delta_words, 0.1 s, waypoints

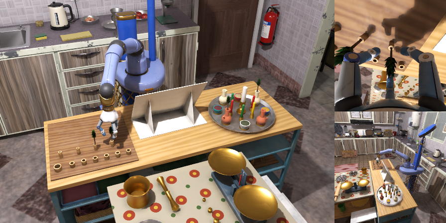R -296 1077 1274, -1 100 -10, 100 2 7, 52, tips 0 -34 146, 29 17 147, -29 17 147. Base. Camera 1176, 0 59 81, 100 0 0

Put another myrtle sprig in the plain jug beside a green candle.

R down 5 away 1 close 3t500502500i498498500m503499500 B500500500
